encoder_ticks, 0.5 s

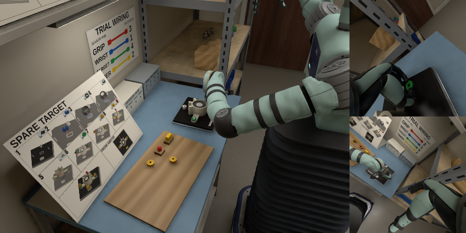R joints 119 83 -54 132 -104 134 -135, 267 -184 434, -34 7 -94, 92 -19 -34, 81, tips 13 -10 103, 18 89 104, 3 90 105. L joints 61 19 -67 86 67 -61 22, 447 -101 19, 5 2 -100, -34 94 0, 9, tips 15 -23 91, 15 -53 92, 5 -37 62. Torso joints 256. Base. Camera 274 894 712, 26 -75 -61, -95 -32 0
3405,2993,1433,3549,864,3569,510,81,13,-10,103,18,89,104,3,90,105,2745,2264,1288,3032,2813,1349,2302,9,15,-23,91,15,-53,92,5,-37,62,256,0,0,2048

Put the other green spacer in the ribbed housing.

3406,2993,1434,3549,864,3569,510,81,13,-10,103,18,89,104,3,89,105,2755,2269,1291,3047,2823,1332,2317,0,15,-28,89,16,-49,90,5,-37,58,256,0,0,2048
